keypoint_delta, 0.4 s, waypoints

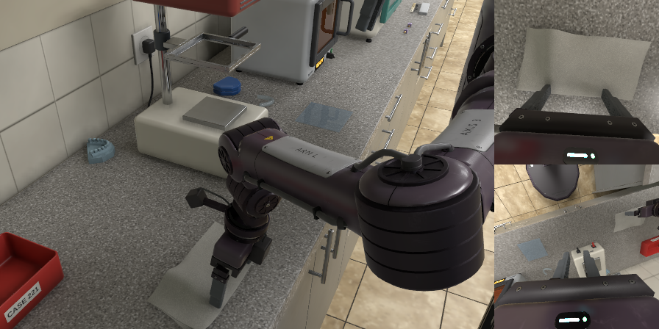R 235 304 924, -24 97 -8, -56 -21 -80, 26. L -15 627 567, -16 98 7, 44 0 90, 100. Camera 647, 1 57 82, 100 -2 0

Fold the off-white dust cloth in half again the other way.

R500500500 L499504501
